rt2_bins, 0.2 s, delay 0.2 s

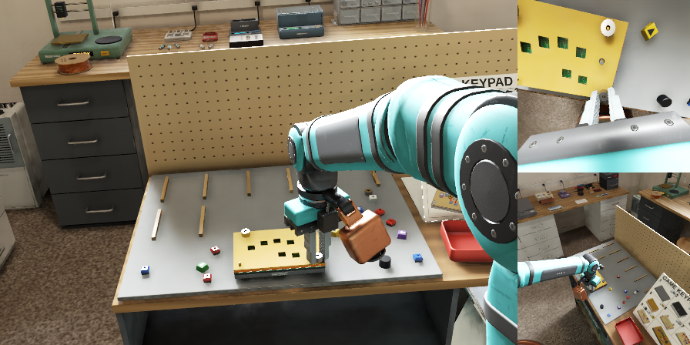R 667 -113 786, 0 1 -100, 3 -100 -1, 17. Base. Camera -30 287 1412, 81 -34 -49, -42 -91 -6

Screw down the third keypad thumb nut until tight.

0 128 128 128 128 128 128 182 128 128 128
